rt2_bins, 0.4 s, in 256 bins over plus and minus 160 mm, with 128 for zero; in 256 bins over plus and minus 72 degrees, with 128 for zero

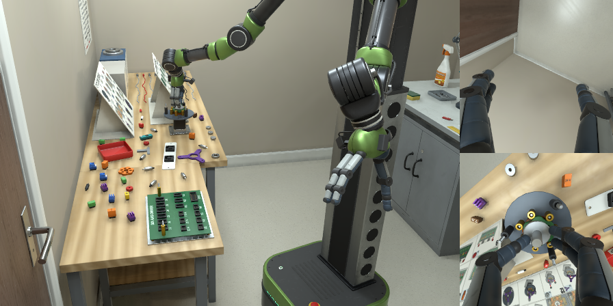R 434 -663 944, -1 -1 -100, 65 76 -1, 30, tips 0 -18 143, 12 28 146, -12 31 146. L 532 685 1184, 33 34 -88, -94 6 -33, 126, tips 0 75 145, 12 -74 147, -12 -74 147. Base. Camera 1101 1258 1654, -40 -81 -43, -90 44 1

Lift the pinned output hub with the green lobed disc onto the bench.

0 128 128 128 128 128 128 138 128 109 131 128 137 129 128 135 128 128 128 128 128 128 128 0 128 128 128 128 128 128 128 128 128 128 128 128
